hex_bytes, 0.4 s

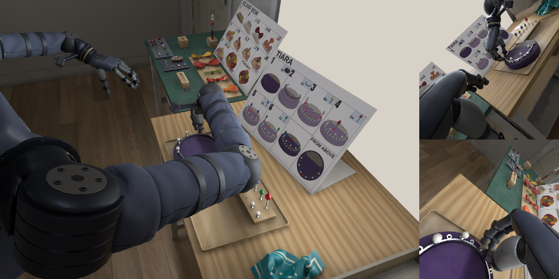R -32 669 824, 4 100 3, -31 -2 95, 2, tips 14 37 124, 23 56 125, 6 53 125, -10 43 57, -22 42 51. L -313 593 951, 34 94 -8, -91 35 22, 96, tips 15 12 123, 21 -106 124, 4 -106 125, -13 -107 122, -28 -104 102. Base. Camera 738, 0 66 75, 100 -1 0

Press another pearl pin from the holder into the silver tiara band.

7FE7FF81C8017FF817FFF8178137FE800800800800800800800800800800800800800800800800800800000800800800800800800800800800800800800800800800800800800
